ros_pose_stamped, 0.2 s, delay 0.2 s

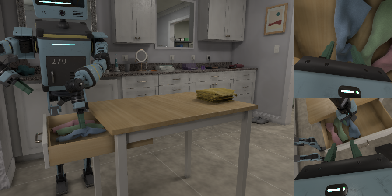R 522 -222 884, 10 71 -69, 99 -13 0, 42. L 612 -1 697, 21 8 -97, -98 1 -21, 54. Base. Camera 1630 -150 1017, -87 45 -18, 46 89 -1
right_pose: {position: {x: 0.5223, y: -0.2225, z: 0.8844}, orientation: {x: -0.692, y: -0.606, z: -0.296, w: 0.257}}
right_gripper: {position: 0.0418}
left_pose: {position: {x: 0.6116, y: -0.0008, z: 0.6972}, orientation: {x: -0.703, y: 0.702, z: -0.049, w: 0.103}}
left_gripper: {position: 0.0536}
base: {forward: 0.0000, left: 0.0000, turn_left: 0.000}

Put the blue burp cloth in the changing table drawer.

right_pose: {position: {x: 0.5221, y: -0.2224, z: 0.8838}, orientation: {x: -0.692, y: -0.606, z: -0.295, w: 0.257}}
left_pose: {position: {x: 0.6071, y: -0.0020, z: 0.7248}, orientation: {x: -0.704, y: 0.701, z: -0.036, w: 0.107}}
left_gripper: {position: 0.0590}
base: {forward: 0.0000, left: 0.0002, turn_left: 0.000}
